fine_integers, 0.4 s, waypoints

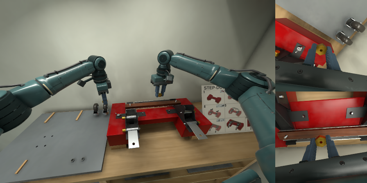R 519 -270 224, 1 1 -100, -2 100 1, 24. L 566 42 206, 0 1 -100, 99 16 0, 24. Base. Head -15 31. Camera 116 -25 517, 83 -23 -52, -27 -96 0
51877,-26976,22434,-354,31305,169,2436,56649,4191,20637,-20255,-23911,-157,2436,0,0,0,-2695,5415

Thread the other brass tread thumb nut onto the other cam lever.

51859,-26862,22479,-303,31331,85,0,56629,4292,20611,-20301,-23922,-119,45,-161,-3531,-1432,-2685,5419
